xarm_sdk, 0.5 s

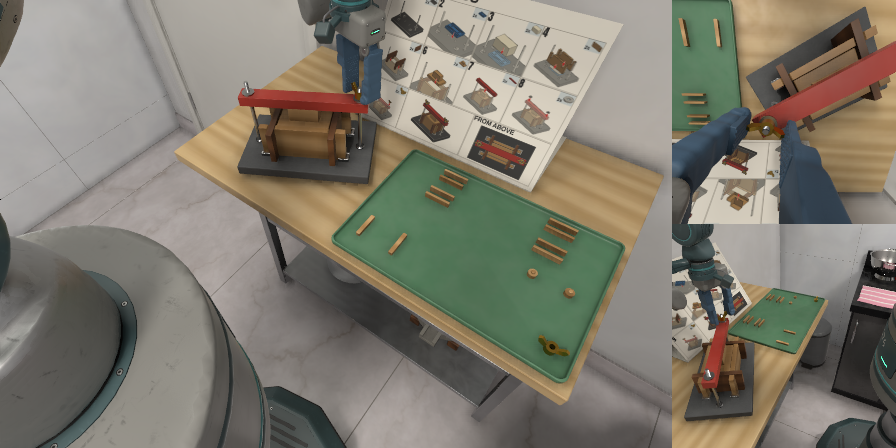R 645 -20 964, 0 0 -100, 48 88 0, 42. Camera 47 -293 1412, 53 29 -80, 43 -90 -5
arm.set_servo_cartesian([644.5, -19.7, 963.8, 179.9, -0.3, 151.2])
arm.set_gripper_position(392)

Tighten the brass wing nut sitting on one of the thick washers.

arm.set_servo_cartesian([655.0, -30.7, 963.4, 179.9, 0.0, 113.9])
arm.set_gripper_position(337)
